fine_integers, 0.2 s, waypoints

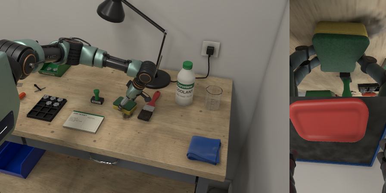R 655 -237 203, 34 -15 -93, 2 99 -15, 126, tips 0 -75 146, 12 74 147, -12 74 147. L 280 612 28, -46 12 -88, -27 -96 1, 54, tips 0 37 146, 12 -35 147, -12 -34 147. Camera 639 -389 877, -21 77 -61, 96 27 1
65491,-23717,20304,-31,27864,-2123,12610,0,-7492,14557,1151,7365,14673,-1152,7365,14673,27966,61205,2793,-29601,4082,7516,5439,0,3698,14578,1151,-3479,14678,-1152,-3423,14678

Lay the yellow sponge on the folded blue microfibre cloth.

65517,-23781,20271,-28,27864,-2123,12610,0,-7487,14559,1151,7360,14675,-1152,7360,14675,27948,61142,2842,-29632,4114,7562,601,0,852,13759,1151,-1206,14169,-1152,-1130,14164
